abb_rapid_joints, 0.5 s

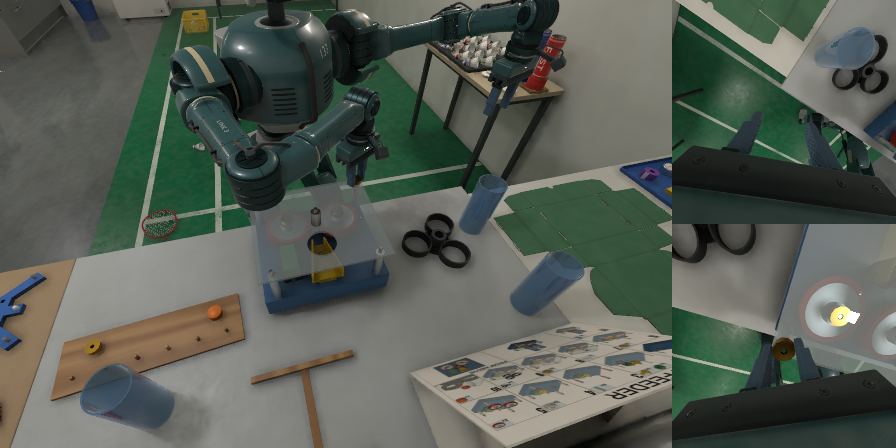R joints 89 10 -89 117 -91 91 -80, 293 29 166, 0 0 -100, 11 -99 0, 29. L joints 102 73 -82 99 97 -109 22, 417 412 292, 0 0 -100, -7 -100 0, 60. Torso joints 360. Base. Camera 730 -407 693, -50 42 -76, 64 77 1
T_ROB_R: MoveAbsJ [88.6,10.2,-89.0,116.7,-90.9,91.3,-79.6], vmax, fine, tool0;
T_ROB_R: g_MoveTo 28.7;
T_ROB_L: MoveAbsJ [102.5,73.4,-82.2,98.5,96.8,-108.9,22.4], vmax, fine, tool0;
T_ROB_L: g_MoveTo 59.7;
Set_torso [360.0];
Set_base [0.0,0.0,0.0];

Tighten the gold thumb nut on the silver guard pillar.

T_ROB_R: MoveAbsJ [88.8,10.2,-89.4,116.8,-90.9,90.9,-18.3], vmax, fine, tool0;
T_ROB_R: g_MoveTo 22.3;
T_ROB_L: MoveAbsJ [102.4,73.5,-82.3,98.6,96.8,-108.8,22.4], vmax, fine, tool0;
Set_base [0.1,0.1,0.0];
